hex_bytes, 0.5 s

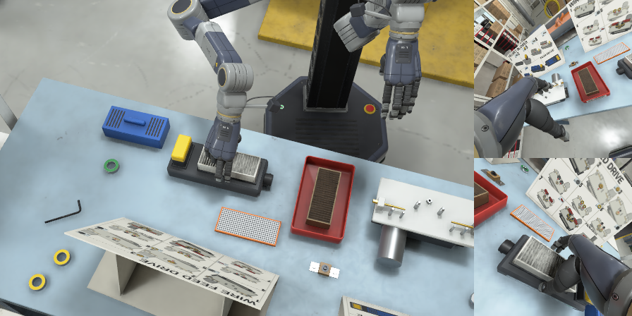R -33 1238 660, -1 100 0, -27 0 -96, 79, tips 15 -1 124, 24 94 125, 6 94 125, -10 40 62, -22 39 58. L 322 1024 723, 0 100 0, 4 0 100, 96, tips 15 12 123, 21 -106 124, 4 -106 125, -13 -107 122, -28 -104 102. Camera 2165, -1 88 48, 100 1 0

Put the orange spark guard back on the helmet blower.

7FD8037AA8008008002C68008008008008008008008008008017FA82B80B80180E800800800800800800000800800800800800800800800800800800800800800800
